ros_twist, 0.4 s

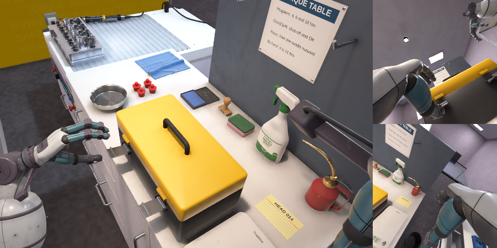R 592 98 421, 0 0 -100, 100 0 0, 119, tips 21 -13 152, 30 130 154, 6 130 155. L 411 664 143, 92 -23 -32, -31 8 -95, 78, tips 21 -9 153, 30 -107 154, 6 -107 154. Camera 310 100 736, 43 60 -68, 84 -54 6

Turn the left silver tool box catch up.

right_twist: {linear: {x: 0.000, y: 0.000, z: 0.000}, angular: {x: 0.00, y: 0.00, z: 0.00}}
right_gripper: {position: 0.119}
right_thumb: {thumb_x: 0.000, thumb_y: 0.000, thumb_z: 0.000}
right_index: {index_x: 0.000, index_y: 0.000, index_z: 0.000}
right_middle: {middle_x: 0.000, middle_y: 0.000, middle_z: 0.000}
left_twist: {linear: {x: -0.003, y: 0.001, z: -0.008}, angular: {x: 0.00, y: -0.01, z: 0.01}}
left_gripper: {position: 0.078}
left_thumb: {thumb_x: 0.000, thumb_y: 0.000, thumb_z: 0.000}
left_index: {index_x: 0.000, index_y: 0.000, index_z: 0.000}
left_middle: {middle_x: 0.000, middle_y: 0.000, middle_z: 0.000}
